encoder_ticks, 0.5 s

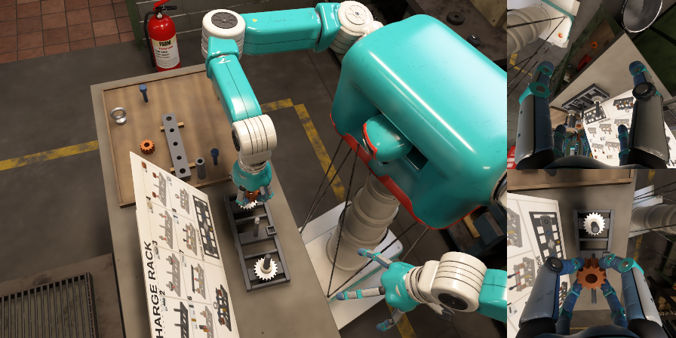R joints 91 39 -71 98 -84 92 140, 438 -84 176, 0 1 -100, -46 89 1, 31, tips 0 -22 123, 22 0 122, 0 22 123, -22 0 122. L joints 123 88 -119 138 -74 45 134, 351 231 189, 18 -36 -92, 33 90 -28, 126, tips 0 73 123, 73 0 123, 0 -73 123, -73 0 123. Torso joints 453. Camera 699 290 1005, -31 -43 -85, -85 53 3
3083,2495,1244,3163,1097,3093,3643,31,0,-22,123,22,0,122,0,22,123,-22,0,122,3445,3052,691,3613,1204,2555,3570,126,0,73,123,73,0,123,0,-73,123,-73,0,123,453

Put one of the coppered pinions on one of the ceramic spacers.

3148,2277,1227,2898,1086,3092,3605,16,0,-2,112,-5,3,107,0,-6,107,5,3,107,3445,3053,691,3613,1204,2555,3570,126,0,73,123,73,0,123,0,-73,123,-73,0,123,453
